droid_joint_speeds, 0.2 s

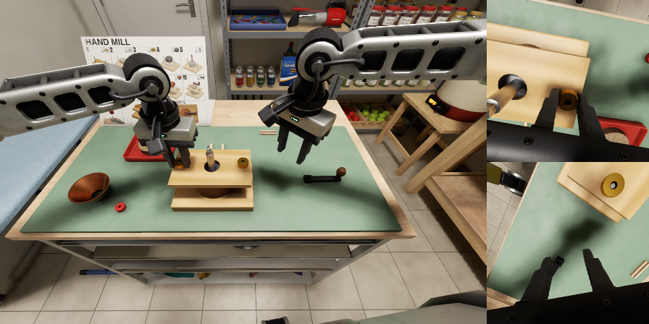R joints 102 45 -103 112 -84 82 -61, 405 -164 154, 0 0 -100, 80 61 0, 44. L joints 85 32 -89 99 -94 89 -123, 441 102 120, 0 0 -100, 19 98 0, 27. Torso joints 473. Base. Head -8 49. Camera 117 -11 473, 65 -9 -76, -14 -99 0

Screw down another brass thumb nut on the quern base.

[0.00, 0.00, 0.00, 0.00, 0.00, 0.00, 0.00, 0.60, 0.00, 0.00, 0.00, 0.00, 0.00, 0.00, 0.00, 0.60, 0.000, 0.000, 0.000, 0.00, 0.00, 0.00]
